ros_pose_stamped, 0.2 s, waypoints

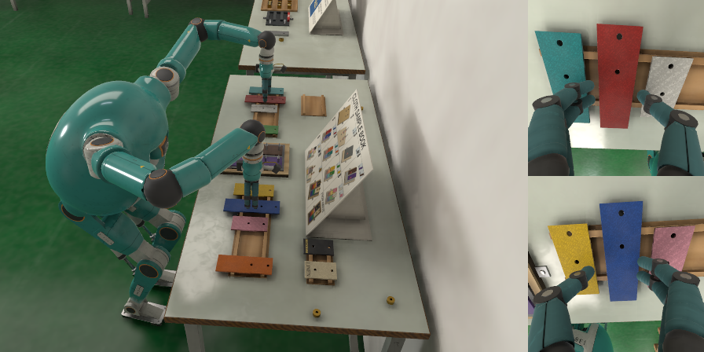R 517 -162 898, 0 0 -100, 12 -99 0, 60, tips 0 -40 145, 12 38 146, -12 38 147. L 435 482 890, 0 0 -100, 12 -99 0, 60, tips 0 39 146, 12 -38 147, -12 -38 147. Base. Camera 733 -1143 1813, -14 76 -64, 98 19 1
right_pose: {position: {x: 0.5171, y: -0.1621, z: 0.8976}, orientation: {x: 0.998, y: 0.063, z: 0.000, w: 0.001}}
right_gripper: {position: 0.0605}
right_thumb: {thumb_x: 0.0000, thumb_y: -0.0397, thumb_z: 0.1454}
right_index: {index_x: 0.0115, index_y: 0.0377, index_z: 0.1461}
right_middle: {middle_x: -0.0115, middle_y: 0.0379, middle_z: 0.1465}
left_pose: {position: {x: 0.4350, y: 0.4823, z: 0.8897}, orientation: {x: -0.998, y: -0.063, z: 0.000, w: 0.001}}
left_gripper: {position: 0.0601}
left_thumb: {thumb_x: 0.0000, thumb_y: 0.0391, thumb_z: 0.1455}
left_index: {index_x: 0.0115, index_y: -0.0382, index_z: 0.1465}
left_middle: {middle_x: -0.0115, middle_y: -0.0380, middle_z: 0.1466}
base: {forward: 0.0000, left: 0.0000, turn_left: 0.000}

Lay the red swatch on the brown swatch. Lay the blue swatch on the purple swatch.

right_pose: {position: {x: 0.5190, y: -0.1719, z: 0.8896}, orientation: {x: 0.998, y: 0.062, z: 0.001, w: 0.000}}
right_gripper: {position: 0.0612}
right_index: {index_x: 0.0115, index_y: 0.0393, index_z: 0.1472}
right_middle: {middle_x: -0.0115, middle_y: 0.0388, middle_z: 0.1463}
left_pose: {position: {x: 0.4348, y: 0.4827, z: 0.8904}, orientation: {x: -0.998, y: -0.062, z: 0.008, w: 0.004}}
left_gripper: {position: 0.0595}
left_thumb: {thumb_x: 0.0000, thumb_y: 0.0388, thumb_z: 0.1455}
left_index: {index_x: 0.0115, index_y: -0.0378, index_z: 0.1465}
left_middle: {middle_x: -0.0115, middle_y: -0.0376, middle_z: 0.1466}
